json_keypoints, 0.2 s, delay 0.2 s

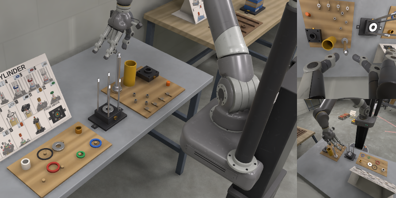R 688 -139 246, 0 6 -100, 0 100 6, 39, tips 0 -34 176, 30 118 163, 0 28 177, -30 124 158. Base. Camera -253 967 1101, 44 -65 -62, -78 -62 10
{"arm": {"points": [688.3, -145.7, 365.9, 688.4, -168.0, 244.3, 688.3, -109.3, 247.8], "thumb": [0.0, -33.6, 175.7], "index": [30.3, 118.3, 162.5], "middle": [0.0, 28.4, 177.5], "ring": [-30.3, 123.7, 158.0]}, "base": [0.0, 0.0, 0.000]}

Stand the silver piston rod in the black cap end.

{"arm": {"points": [689.2, -144.2, 325.0, 689.2, -168.0, 203.4, 689.2, -106.2, 207.0], "thumb": [0.0, -33.3, 175.2], "index": [30.3, 121.6, 159.3], "middle": [0.0, 31.5, 177.8], "ring": [-30.3, 125.2, 156.6]}}
